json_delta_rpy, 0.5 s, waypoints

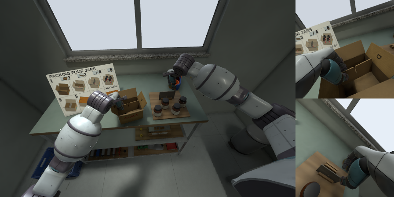R 709 -342 1007, -2 -14 -99, 99 -13 0, 29, tips 21 33 153, 30 83 154, 6 83 155. L 648 36 948, 7 -25 -97, -99 -10 -4, 0, tips 22 -49 153, 30 -68 154, 6 -66 154. Base. Head -14 46. Camera 163 -20 1496, 68 -17 -72, -25 -97 0

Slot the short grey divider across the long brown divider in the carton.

{"right": {"position": {"x": 1.8, "y": -12.6, "z": -0.9}, "rotation": {"roll": -2.0, "pitch": -0.1, "yaw": -0.2}, "thumb": {"thumb_x": 0.1, "thumb_y": -0.3, "thumb_z": 0.0}, "index": {"index_x": 0.0, "index_y": -0.7, "index_z": 0.0}, "middle": {"middle_x": 0.0, "middle_y": -0.2, "middle_z": 0.0}}, "left": {"position": {"x": 0.2, "y": -0.1, "z": 0.2}, "thumb": {"thumb_x": 0.7, "thumb_y": -11.5, "thumb_z": -3.8}, "index": {"index_x": -0.3, "index_y": 5.9, "index_z": -2.2}, "middle": {"middle_x": 0.3, "middle_y": 4.6, "middle_z": -2.4}}, "base": {"forward": -0.1, "left": 0.0, "turn_left": 0.0}, "head": {"pan": 0.0, "tilt": -0.1}}
